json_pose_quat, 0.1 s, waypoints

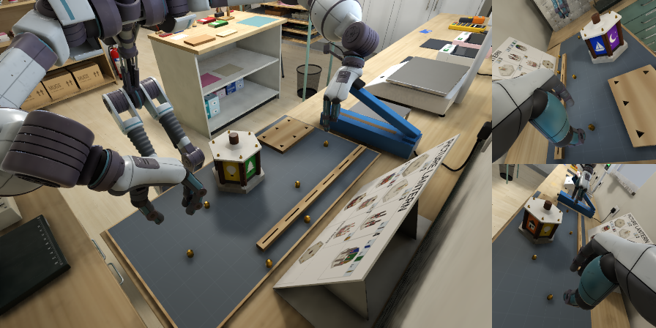R 784 -319 187, 0 0 -100, 25 97 0, 42, tips 22 27 153, 30 89 154, 6 89 154. L 793 276 119, 0 0 -100, -27 96 0, 35, tips 21 -21 153, 22 -98 155, 9 -54 93. Base. Camera 1161 -437 610, -57 49 -66, 70 71 -7
{"right": {"position": [0.784, -0.319, 0.187], "rotation": [0.001, 0.126, 0.992, 0.001], "gripper": 0.042, "thumb": [0.022, 0.027, 0.153], "index": [0.030, 0.089, 0.154], "middle": [0.006, 0.089, 0.154]}, "left": {"position": [0.793, 0.276, 0.119], "rotation": [0.001, 0.135, -0.991, 0.001], "gripper": 0.035, "thumb": [0.021, -0.021, 0.153], "index": [0.022, -0.098, 0.155], "middle": [0.009, -0.054, 0.093]}, "base": [0.000, 0.000, 0.000]}

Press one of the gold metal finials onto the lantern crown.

{"right": {"position": [0.784, -0.319, 0.188], "rotation": [-0.002, 0.128, 0.992, 0.000]}, "left": {"position": [0.793, 0.276, 0.096], "rotation": [0.003, 0.136, -0.991, 0.001], "gripper": 0.022, "thumb": [0.021, -0.030, 0.153], "index": [0.023, -0.087, 0.155]}}
